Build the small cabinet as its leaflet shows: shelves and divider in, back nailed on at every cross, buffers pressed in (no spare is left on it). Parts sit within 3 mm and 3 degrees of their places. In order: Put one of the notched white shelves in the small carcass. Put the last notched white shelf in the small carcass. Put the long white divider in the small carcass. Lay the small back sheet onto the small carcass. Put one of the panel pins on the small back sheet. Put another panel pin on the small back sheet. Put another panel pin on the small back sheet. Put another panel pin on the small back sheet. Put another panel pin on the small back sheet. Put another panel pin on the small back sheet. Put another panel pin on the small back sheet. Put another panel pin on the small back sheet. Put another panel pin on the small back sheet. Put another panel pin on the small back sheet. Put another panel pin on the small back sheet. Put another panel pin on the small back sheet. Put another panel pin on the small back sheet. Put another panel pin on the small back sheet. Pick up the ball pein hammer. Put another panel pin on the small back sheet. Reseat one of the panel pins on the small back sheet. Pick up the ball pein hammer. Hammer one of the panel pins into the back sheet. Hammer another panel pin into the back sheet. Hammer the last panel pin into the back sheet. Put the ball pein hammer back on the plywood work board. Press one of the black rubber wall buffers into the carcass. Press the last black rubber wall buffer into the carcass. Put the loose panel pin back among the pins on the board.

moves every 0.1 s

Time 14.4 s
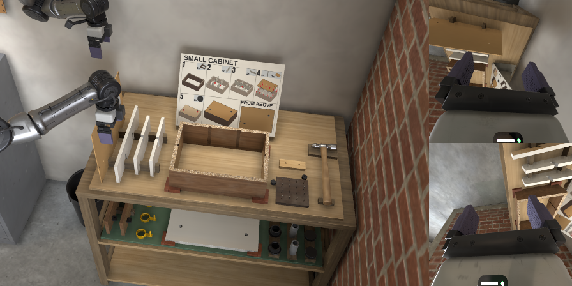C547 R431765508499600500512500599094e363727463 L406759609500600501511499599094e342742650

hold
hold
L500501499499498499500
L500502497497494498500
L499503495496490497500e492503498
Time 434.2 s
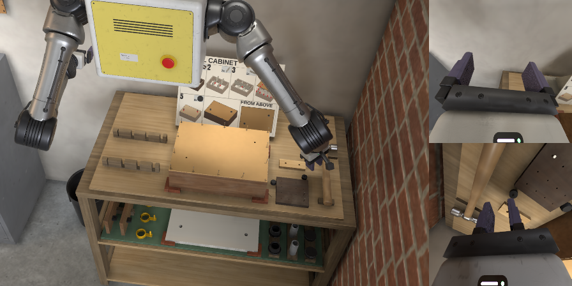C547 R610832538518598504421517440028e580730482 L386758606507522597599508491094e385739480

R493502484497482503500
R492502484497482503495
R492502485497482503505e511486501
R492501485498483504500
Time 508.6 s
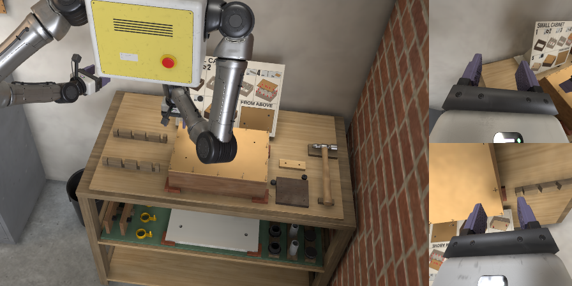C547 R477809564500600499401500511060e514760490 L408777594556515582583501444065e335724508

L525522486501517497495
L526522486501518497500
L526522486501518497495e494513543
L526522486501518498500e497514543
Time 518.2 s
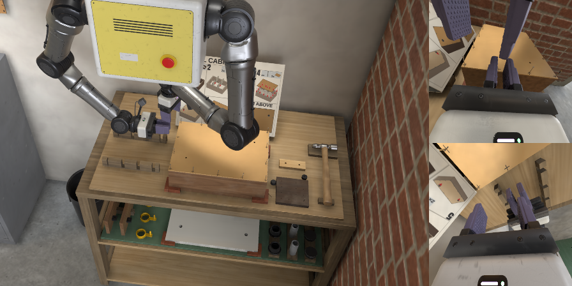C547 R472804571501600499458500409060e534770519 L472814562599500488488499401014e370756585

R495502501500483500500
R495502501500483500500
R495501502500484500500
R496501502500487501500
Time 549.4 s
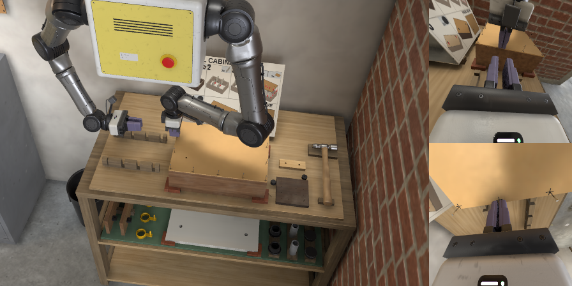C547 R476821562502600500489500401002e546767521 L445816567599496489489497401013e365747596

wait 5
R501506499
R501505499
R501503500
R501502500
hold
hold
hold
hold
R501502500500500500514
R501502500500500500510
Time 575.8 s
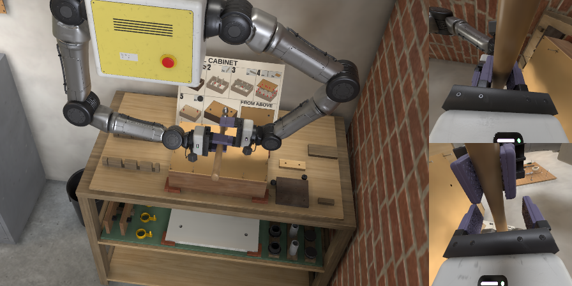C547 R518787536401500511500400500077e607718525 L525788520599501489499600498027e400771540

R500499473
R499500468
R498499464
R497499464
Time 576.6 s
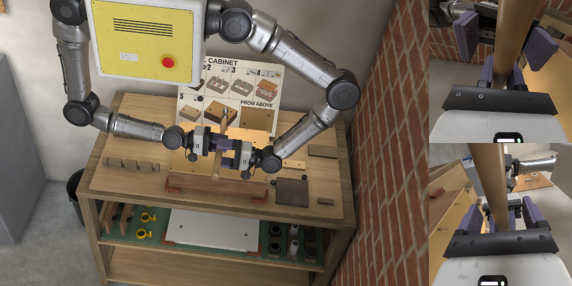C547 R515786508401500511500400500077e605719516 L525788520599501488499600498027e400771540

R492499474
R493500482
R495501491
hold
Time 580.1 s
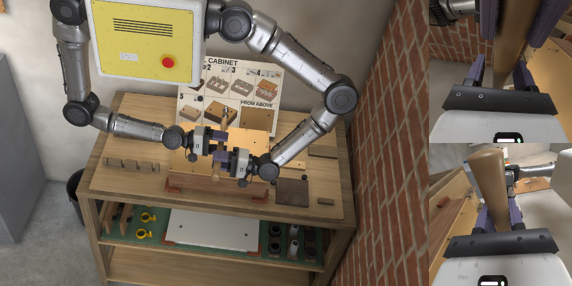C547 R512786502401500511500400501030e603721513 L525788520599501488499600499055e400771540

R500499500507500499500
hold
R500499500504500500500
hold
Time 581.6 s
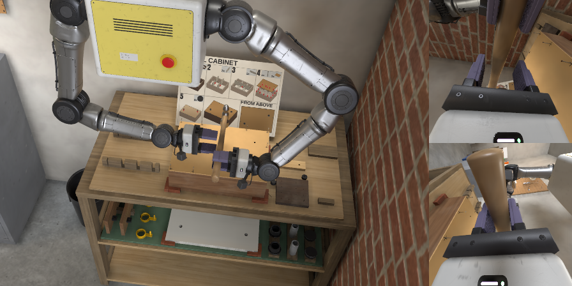C547 R512786502401500511499400496030e603721513 L513788521599501488499600499055e389770542

R500499500 L459500506492500501500
L459500508489500501500
R500499499 L459500509488500501500
R499499492 L460500509488500501500
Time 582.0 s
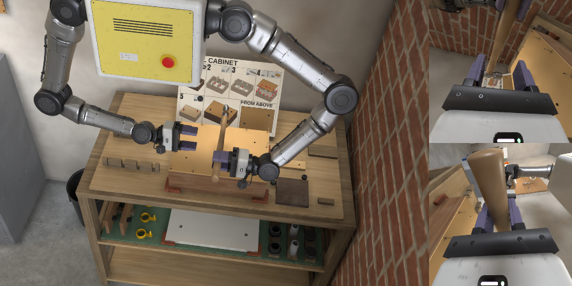C547 R512786501401500511499400496030e603721512 L496788524599501488497599485055e373766548

R497500483503499500500 L462500509488500501495
R492501473505499500500 L469502507486501500500
R487503469507500499500 L478504508484502500490
R482505467509500499500 L486505508482502500500
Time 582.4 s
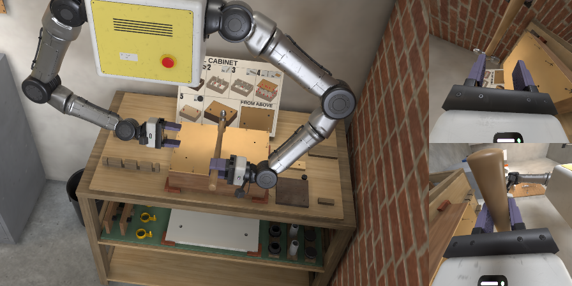C547 R509787492401500511499400492030e600723508 L483789528599500487496594466048e364761558

R478506468510500499500 L488505507482502500492
R475507469511500499500 L488505507482502500500
R476507470511500498500 L487506507482502500495
R477508471511499498500 L487506507482502500500
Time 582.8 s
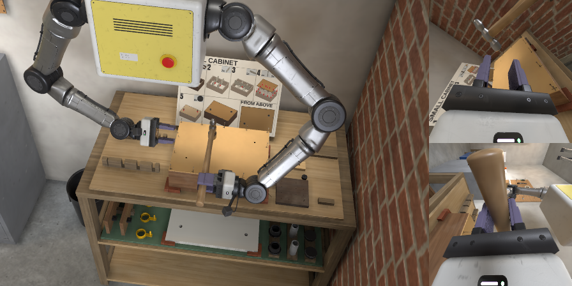C547 R499790479401500512498402480030e593729500 L478791531599497485494582443035e364759568

R476509473510499498500 L488505507482502500495
R471512482510500499500 L488505507483503499500
R467515490509500499500 L488505507483503499495
R465518496509500499500 L488505508482502500500
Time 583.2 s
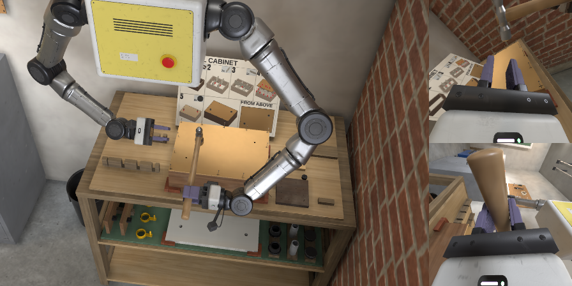C547 R488795471401500511497405470030e583736493 L473793533598492482492566425025e365757577

R465518496509500499500 L488505508482502500496
R465518496509500499500 L487505507482502500500
R466519495509500499500 L488506507482502500495
R469521496508500499500 L489509506482502499500
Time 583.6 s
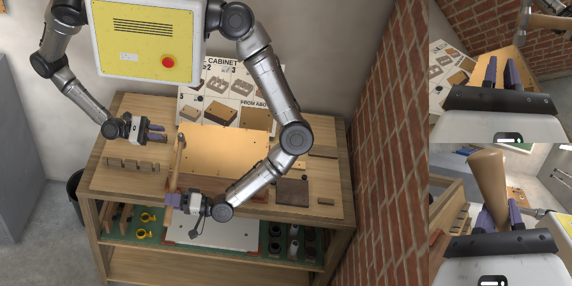C547 R474803470401500511496408461030e570745490 L468795537598488482489544411016e365755583

R473522497506500499500 L491512504483501498495
R481521499 L492514502483501498500
R489517501 L492515502482501498497
R496510501503500499500 L492515503482501497500
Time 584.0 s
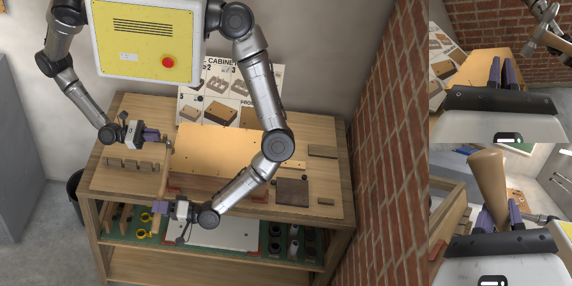C547 R465811469401500511495409458030e559751489 L464799538597482484488524404007e369756584

L492515503483501497500
L494511502486501498500
L495508501490500499500
L498504501495500500500
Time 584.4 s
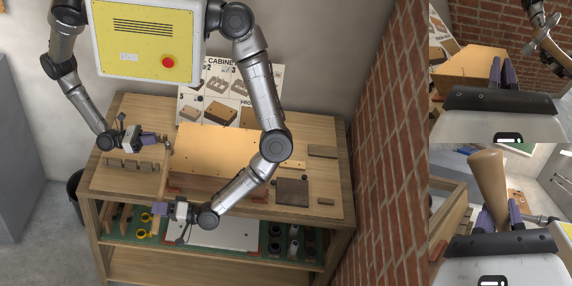C547 R465812469401501511495410457030e558751489 L461804539596476487487502401006e373758583

hold
hold
hold
hold
L500500500500500500540
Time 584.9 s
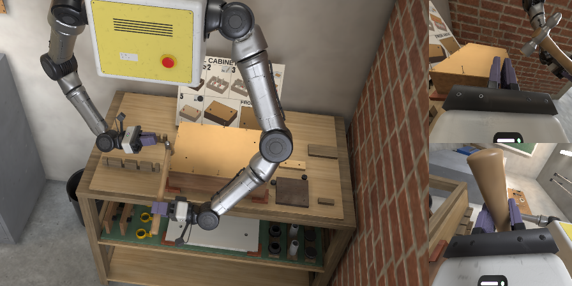C547 R465812469401501511495410457030e558751489 L461805539596476488487500401006e373758583

L500500500500500500540
L500500500500500500540
L500500500500500500540
L500500500500500500540
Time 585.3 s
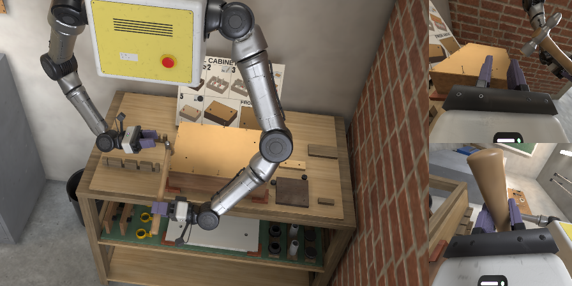C547 R465812469401501511495410457030e558751489 L461805539596476488487500401030e373758583

L500500500500500500540
L500500500500500500540
L500500500500500500540
L500500500500500500537
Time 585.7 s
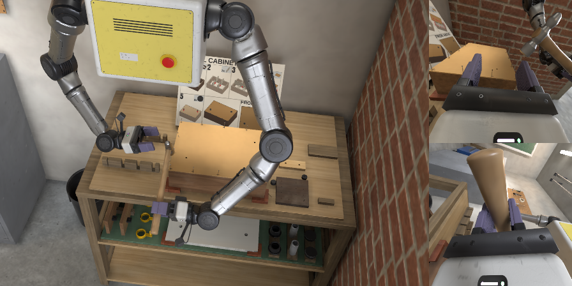C547 R465812469401501511495410457030e558751489 L461805539596476488487499401071e373758583

hold
hold
hold
hold
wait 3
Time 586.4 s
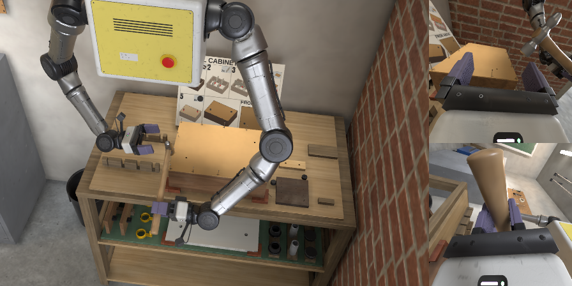C547 R465812469401501511495410457030e558751489 L461805539596476488487499401094e373758583

R500499499514500499500
R501499498525500498500
R501499497528500497500
R500500499522500497500
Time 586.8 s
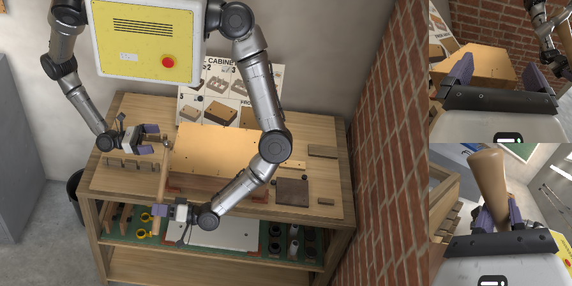C547 R465812469401500511493421439030e558750487 L461805539596476488487499401094e373758583

R500500500513500498500
R500499501501500500500
R500499500477500503500
R500499500455500505500
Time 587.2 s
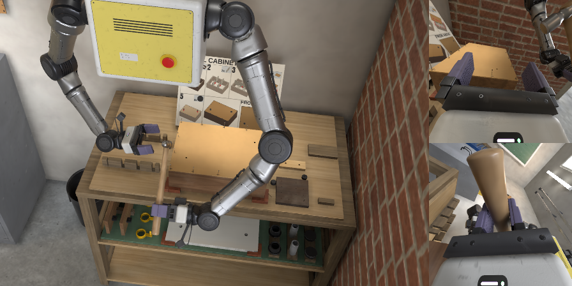C547 R465812468401500511493421439030e558750487 L461805539596476488487499401094e373758583

R500500501444500506500
R501499500452500505500
R501499500493500501500
R501502499527500497500
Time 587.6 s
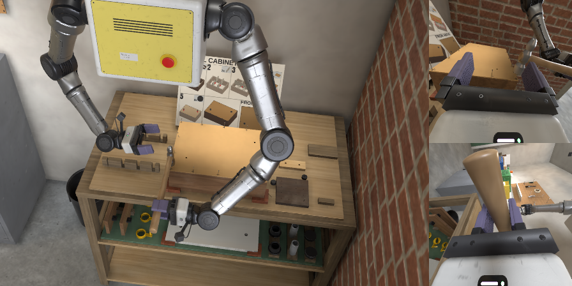C547 R465812469401500511498401488031e559752491 L461805539596476488487500401094e373758583

R500501500533500497500
R499499500525500497500
R500500500511500498500
hold
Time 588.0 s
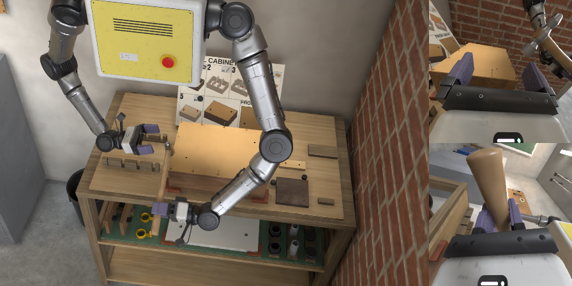C547 R465812469401501511495410457030e558751488 L461805539596476488487499401094e373758583

hold
hold
hold
R500499500522500498500
R500499500538500496500
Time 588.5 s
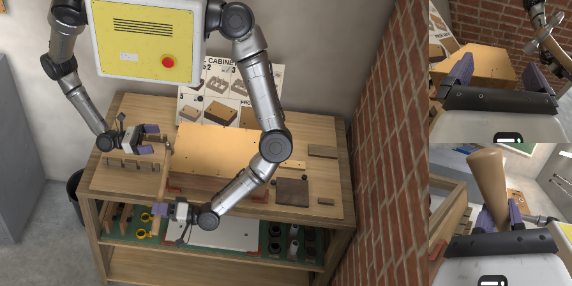C547 R465812469401500511495410456030e558751488 L461805539596476488487500401094e373758583

R500499499531500497500
R500500499508500499500
R500500501478500502500
R500499501455500504500e505507515
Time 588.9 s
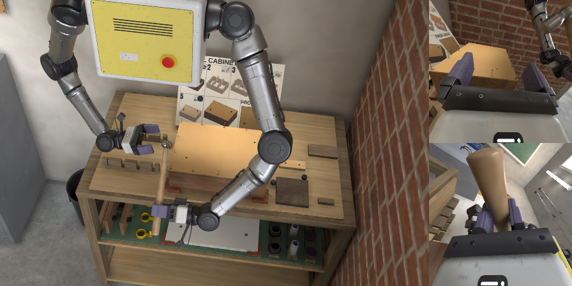C547 R465812469401500511493421439030e557750487 L461805539596476488487500401094e373758583

R501499501444500506500
R501499500452500506500
R500499499493499502500
R500501499530500496500
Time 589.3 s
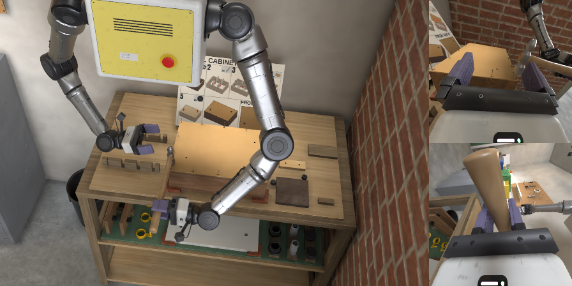C547 R465812469401499511500400492031e559752492 L461805539596476488487500401094e373758583

R500501500552500494500
R499499500559500494500
R500500500538500496500
R500500500511500498500
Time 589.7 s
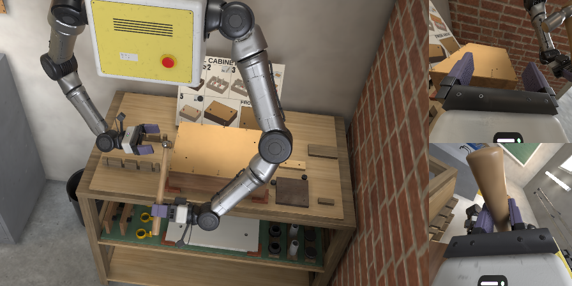C547 R465812469401500511492430429030e558750487 L461805539596476488487499401094e373758583

R500500500478500502500
R500499500455500505500
R500499500444500506500
R500499500452500505500
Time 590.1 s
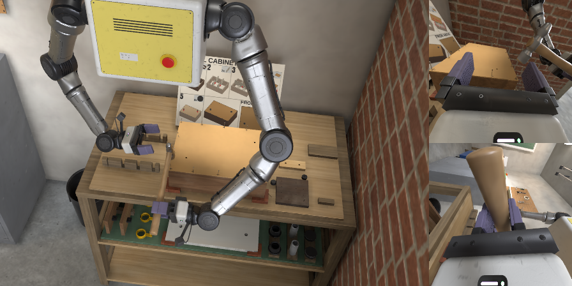C547 R465812469401501511497403478030e558752491 L461805539596476488487500401094e373758583

R500499500492500501500
R501501500531500497500
R501501500553500495500
R500499500560500494500
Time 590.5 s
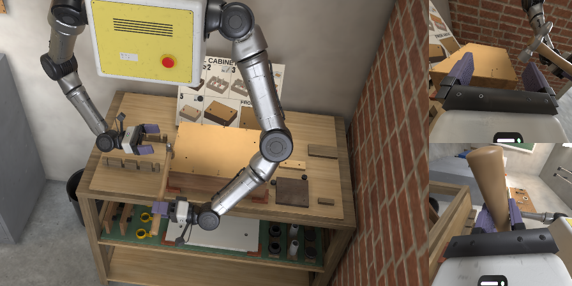C547 R465812469401500511495411454031e558751489 L461805539596476488487500401094e373758583

R500500499538500495500
R500500500510500498500
R500500501478501502500
R500499501455500505500
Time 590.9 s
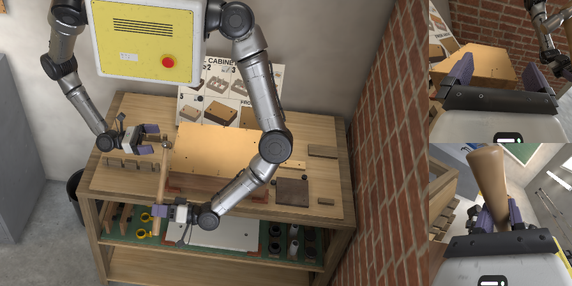C547 R465812469401501511492421439030e558750487 L461805539596476488487500401094e373758583

R500499500444500506500
R500499500452500506500
R500499500493500502500
R501501500528500497500
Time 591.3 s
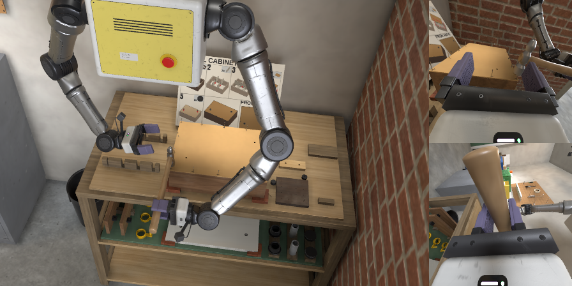C547 R465812469401500511499401488031e558752491 L461805539596476488487500401094e373758583

R501501499534500496500
R500499499525500497500
R500500500510500498500
hold
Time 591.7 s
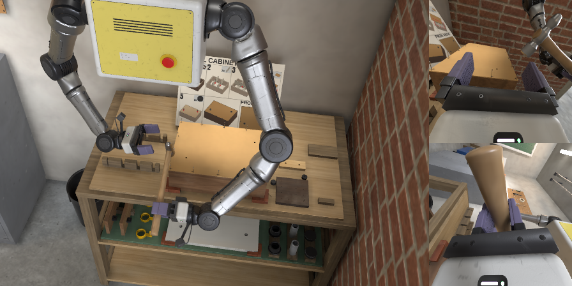C547 R465812469401501511495410458030e558751489 L461805539596476488487499401094e373758583

R500499500503500500500
hold
hold
hold
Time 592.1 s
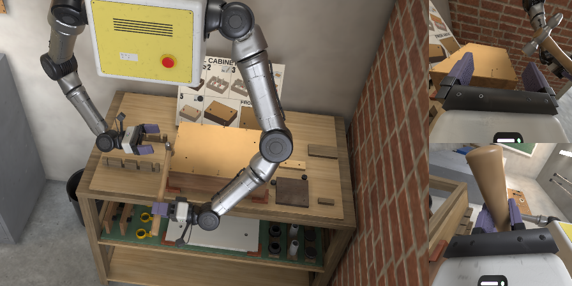C547 R465812469401500511495410457030e558751489 L461805539596476488487500401094e373758583

R499468500518500498500
R498436500533500497500
R500431499534500497500
R502462500518501498500
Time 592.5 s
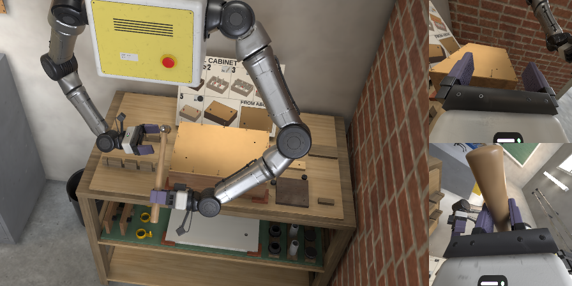C547 R465794468401501510492428431030e569741484 L461805539596476488487499401094e373758583

R500501502495501501500
R499539501467501504500
R499562500449500506500
R499569500444499506500
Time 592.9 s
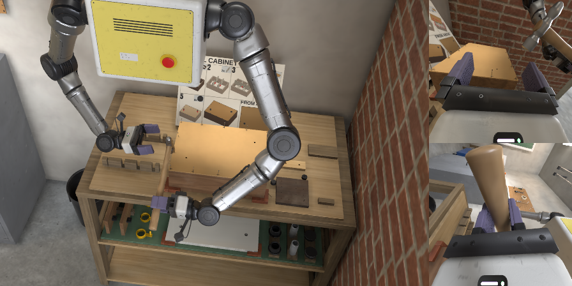C547 R465808469401500512497403475030e563748488 L461805539596476488487499401094e373758583

R499551500461498504500
R499503499502499499500
R501467500528500495500
R503476500531499495500
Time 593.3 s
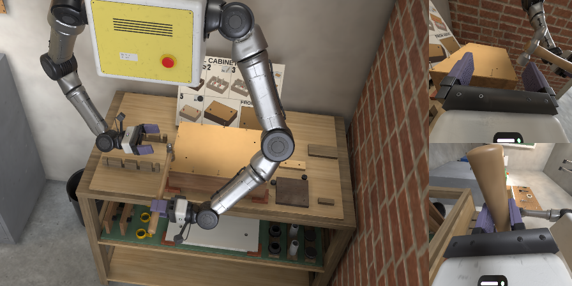C547 R465808469401500511496406467030e559751490 L461805539596476488487500401094e373758583

R501505500522499498500
R499517501510500499500
R498507501
hold
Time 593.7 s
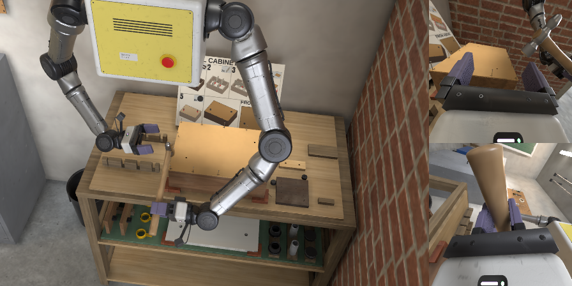C547 R464812469401501511495410457030e558751489 L461805539596476488487500401094e373758583

hold
hold
hold
hold
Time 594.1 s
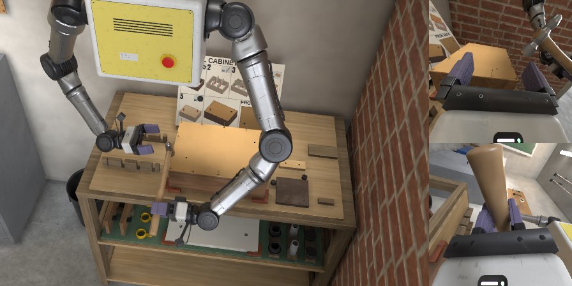C547 R465812469401501511495410457030e558751489 L461805539596476488487500401094e373758583

R500467499517500499500
R500435500532500497500
R502431500534501496500
R503462501519501498500
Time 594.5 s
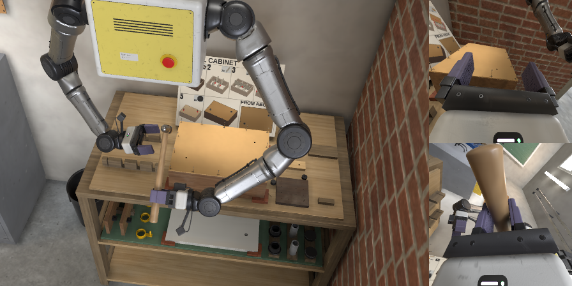C547 R465794468401502510492428431030e569741484 L461805539596476488487499401094e373758583

R500501501495501502500
R499538500466501505500
R500562499448500506500
R500570500443498506500
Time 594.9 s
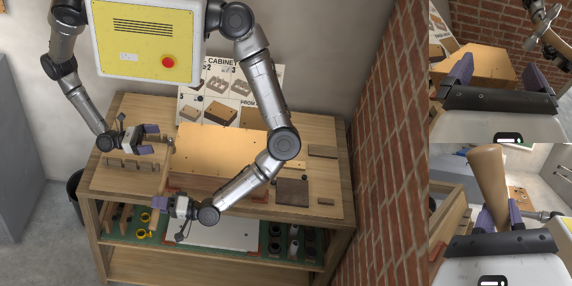C547 R465808469401500513497403476030e563748488 L461805539596476488487499401094e373758583

R499549501463498504500
R499497500507498499500
R501455500536500494500
R503431499553500492500
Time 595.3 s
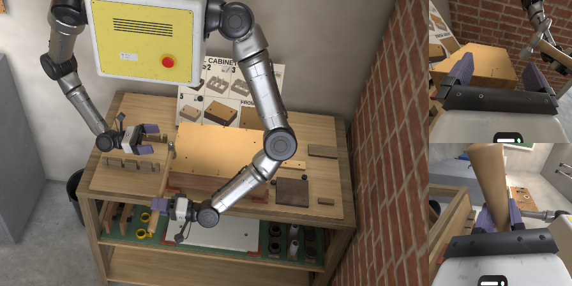C547 R465808469401500511497405470030e561750490 L461805539596476488487500401094e373758583

R501442499546500494500
R499494499504500500500
R499546502462500504500
R498569504443500506500
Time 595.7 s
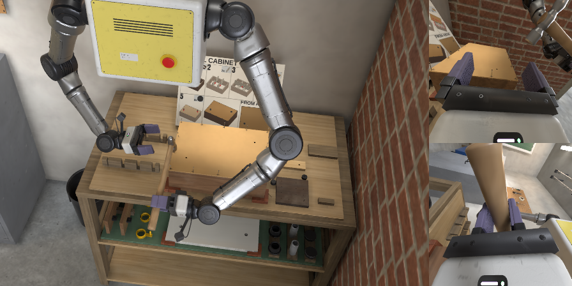C547 R465807469401500512496404472030e564747488 L461805539596476488487500401094e373758583

R498560501453499505500
R500513499494499501500
R501468499527500495500
R503437500549500493500
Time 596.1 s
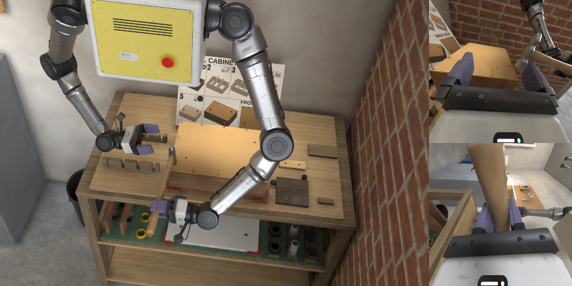C547 R464808469401500511496405469030e559752491 L461805539596476488487500401094e373758583

R502429499556500494500
R500470500523500498500
R500527501476500502500
R499564503447500505500
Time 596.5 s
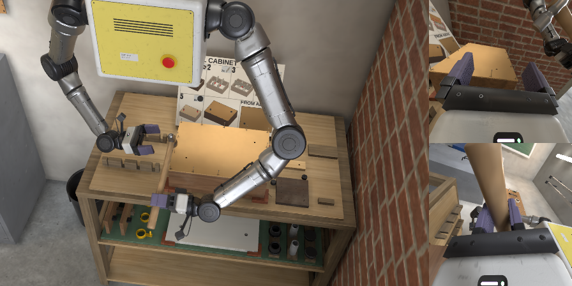C547 R465800468401500511494412452030e566746487 L462805539596476488487499401094e373758583

R499568502443500506500
R500534499476499502500
R501483500519500496500
R503467501537500494500
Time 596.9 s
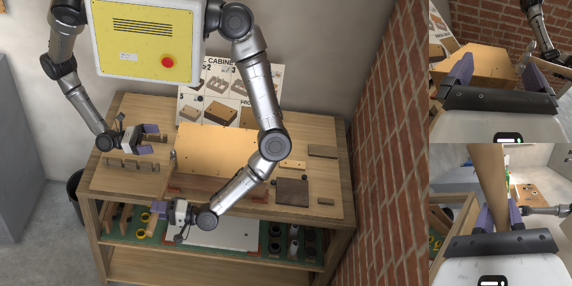C547 R465810469401500511498403477030e557753492 L461805539596476488487500401094e373758583

R503491500532500496500
R499513500519500498500
R497512501
hold
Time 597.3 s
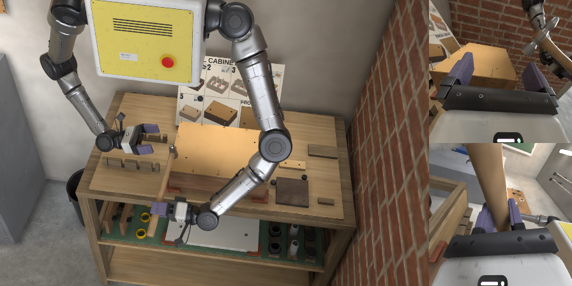C547 R464812469401500511495410458030e558752490 L461805539596476488487500401094e373758583

hold
hold
hold
hold
